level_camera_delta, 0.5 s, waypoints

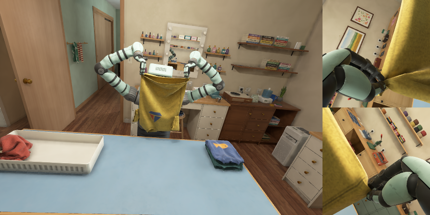R -105 195 949, 3 94 -34, 45 -32 -84, 0, tips 11 36 104, 19 46 106, 3 42 104. L 199 195 977, 4 88 -47, 59 36 72, 0, tips 14 -38 101, 17 -50 104, 4 -49 104. Base. Camera 1514, 5 41 91, 99 -11 0

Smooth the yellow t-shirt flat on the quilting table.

R499526501505500501501t503508497i499491497m500499499 L500526501504500500500t501490496i500509497m500505498
